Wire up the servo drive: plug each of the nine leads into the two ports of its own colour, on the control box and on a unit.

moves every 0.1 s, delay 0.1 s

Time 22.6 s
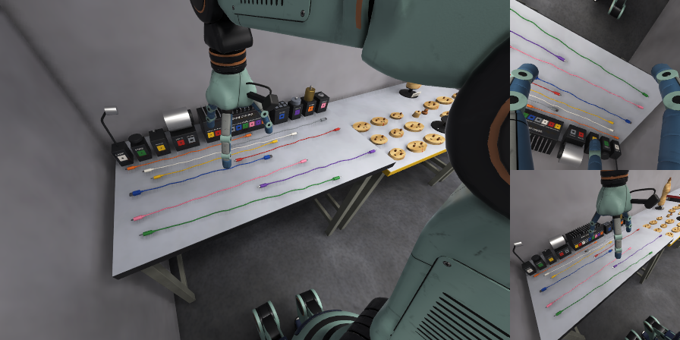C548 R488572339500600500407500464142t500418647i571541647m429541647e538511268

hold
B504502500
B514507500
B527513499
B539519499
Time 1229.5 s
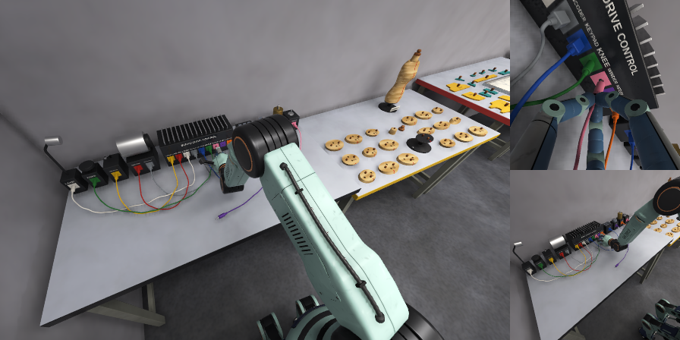C548 R459654418467529590574449544002t500492647i507504646m492506647e505561325

hold
hold
R500501501499501499500
R500502501498501499500
R500503502498502499500
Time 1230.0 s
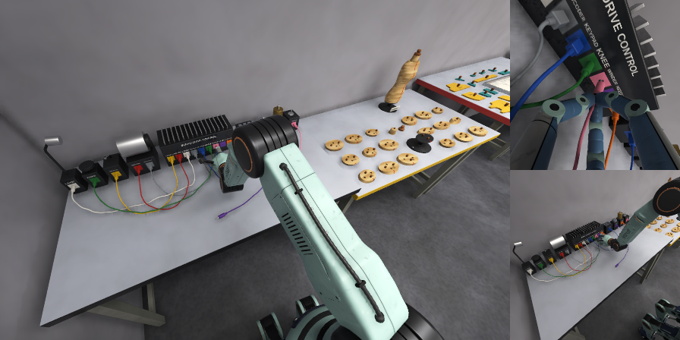C548 R459654418467530590574448544002t500492647i507504646m492506647e505561325

R500502504498502499500
R500502504
R500502504
hold
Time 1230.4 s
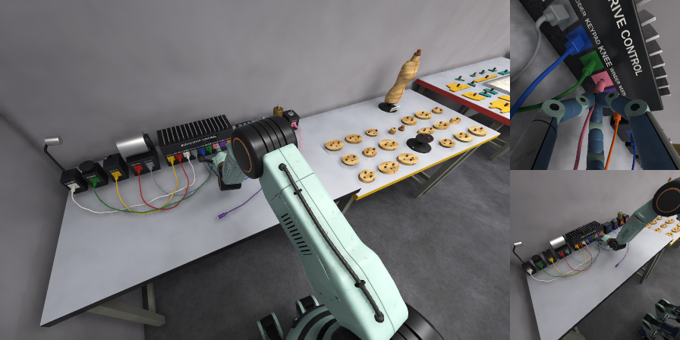C548 R459656420470533589574449544002t500492647i507504646m492506647e505562325

hold
hold
R501500501
hold
R500500502
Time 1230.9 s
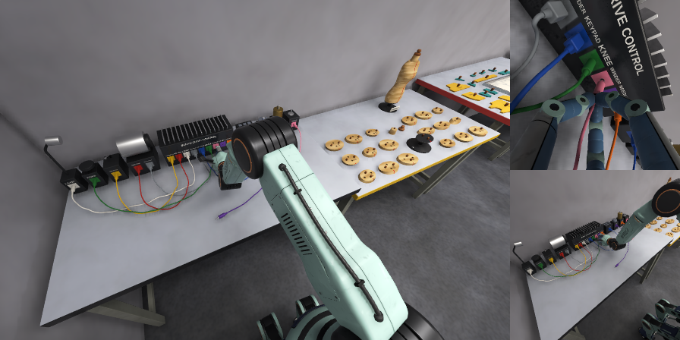C548 R459656421470533589574449544002t500492647i507504646m492506647e505562325

R499500502
R499500502
R498500503
Rt500500499m501498499
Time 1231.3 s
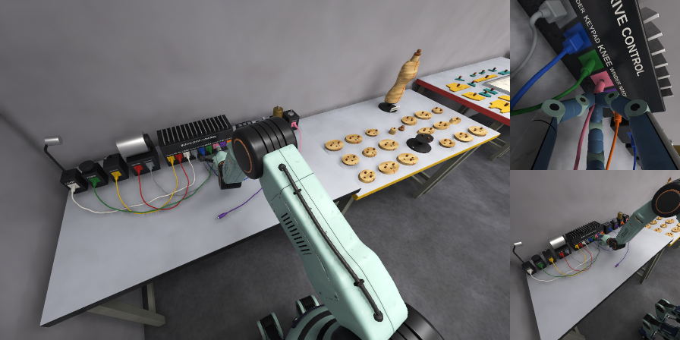C548 R459656421470533589574449544002t500492647i507504646m492506647e505563326

Ri499500500m502496498
Rt500501498i499501501m503495497
Rt500503498m504494497
Rt500505497m505493496
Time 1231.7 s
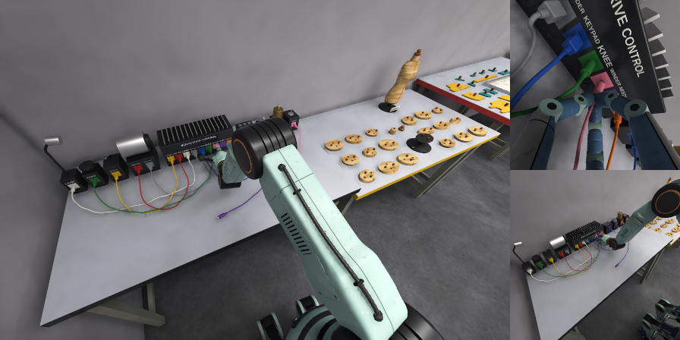C548 R459656422470533589574449544002t500490647i507504647m492505647e505563326

Rt500507498m507493496
R499499501
hold
R500500502
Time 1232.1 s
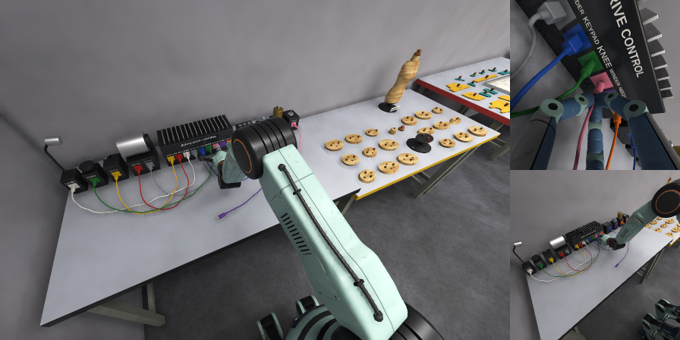C548 R459656422470533589574449544002t500491647i507504647m492505647e505563326

Rt500502499i500500499m502498499
Ri501499498m503497498
R499501502t500503498m504496497
Rt500505497m505494496
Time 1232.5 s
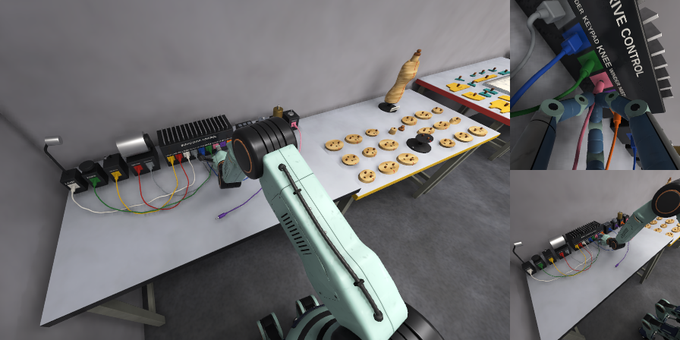C548 R459656422470533589574449544002t500491647i507504646m492505647e505563326

R499499502t500506497m506493496
Rt500507497i499500501m507492496
R499499502
R498499503
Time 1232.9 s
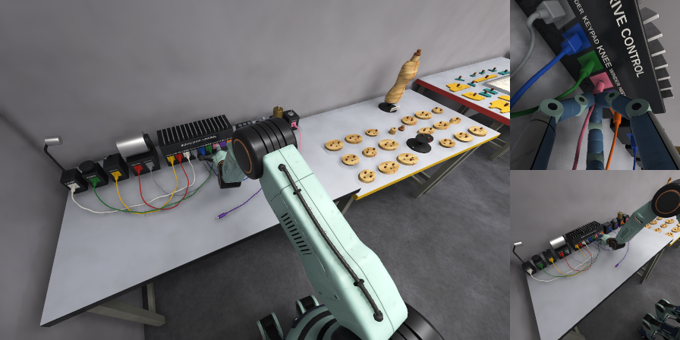C548 R459656422470533589574449544002t500491647i508504646m492505647e505563326

hold
Rt500501499m501498499
R499500503t500502499i499501500m502497498
Rt500503499m503496498
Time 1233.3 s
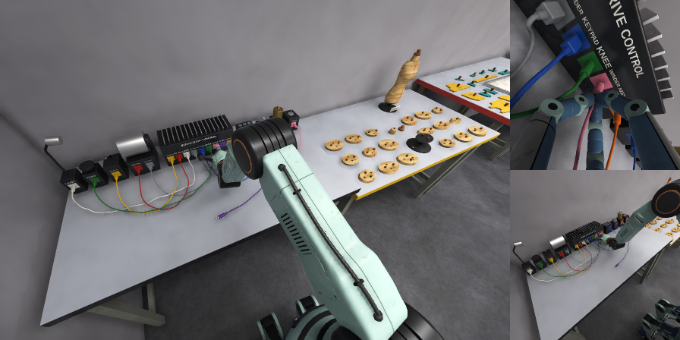C548 R458656422470533589574449544002t500490647i507504646m492505647e505563326

Rt500505499i500502501m505495498
Rt500506498m506494497
Rt500507497m508493496
R499499502501500501500
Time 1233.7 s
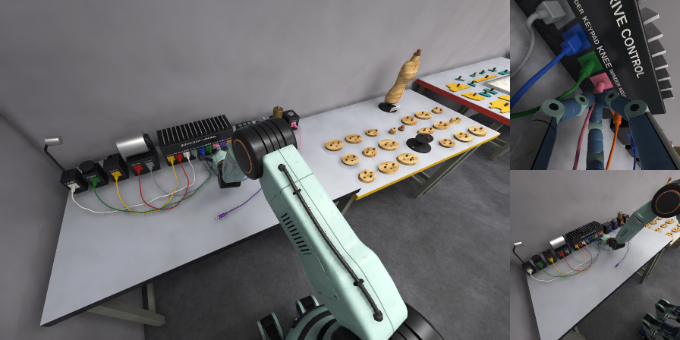C548 R459656422470533589574449544002t500491647i507504647m492505647e505563326

R499499503502499501500
R500500503t500501499i500499500m501498499
R500500503502499501500t500502498i500499499m502497498
R499500503502499501500i500498499m503496497
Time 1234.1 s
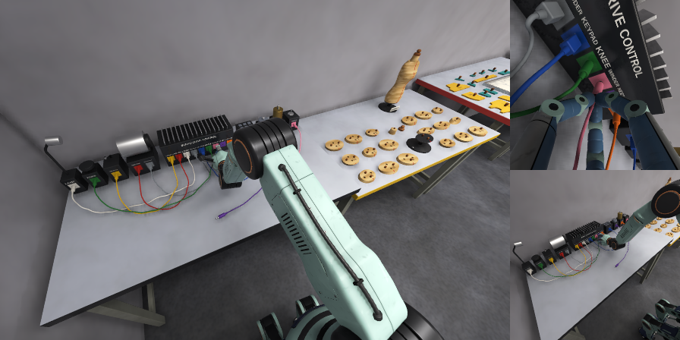C548 R459656422468531590574449544003t500491647i507504647m492505647e505564326

R499500503502499501500t500504497i500498498m505495496
R499501502t500506497m506494496
R499501502502499500500t500507497i499499499m508493496
R499500502502498500500
